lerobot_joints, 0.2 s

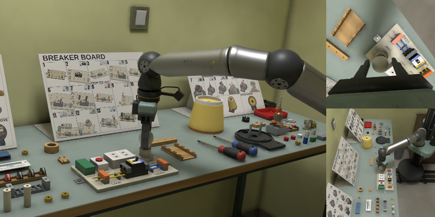R joints -19 59 -53 60 -136 -79 -26, 701 -48 75, -1 0 -100, -1 100 0, 65. Torso joints 416. Camera 601 1122 500, 5 -96 -27, -99 -7 9
{"j1.pos": -19.4, "j2.pos": 59.1, "j3.pos": -53.0, "j4.pos": 60.5, "j5.pos": -135.8, "j6.pos": -79.1, "j7.pos": -26.2, "grip.pos": 59, "t1.pos": 416.2}

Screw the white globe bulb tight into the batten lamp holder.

{"j1.pos": -19.6, "j2.pos": 59.0, "j3.pos": -53.1, "j4.pos": 60.8, "j5.pos": -135.8, "j6.pos": -79.0, "j7.pos": -26.2, "grip.pos": 59, "t1.pos": 416.2}
